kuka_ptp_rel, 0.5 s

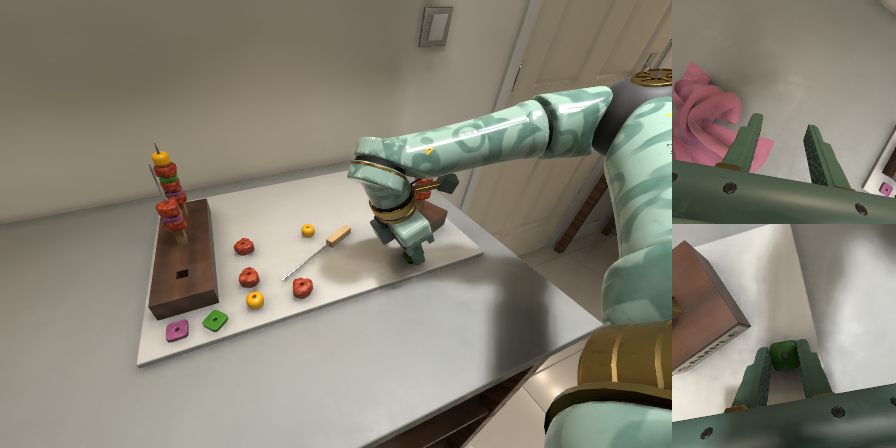R joints 134 66 -129 123 -136 121 119, 409 -398 30, -12 -41 -91, -96 29 0, 28. L joints 109 50 -58 92 127 -136 -88, 598 325 250, 43 3 -90, 8 -100 1, 44. Torso joints 217. Base. Head -37 39. Camera 189 -52 401, 62 -47 -62, -61 -80 0

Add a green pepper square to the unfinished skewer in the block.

R: PTP_REL {A1 2.29, A2 -5.49, A3 2.96, A4 -0.12, A5 2.73, A6 0.82, A7 -5.78}
R: GRIP(23.7)
L: PTP_REL {A1 -0.04, A2 0.01, A3 0.03, A4 -0.04, A5 -0.04, A6 0.02, A7 -0.06}
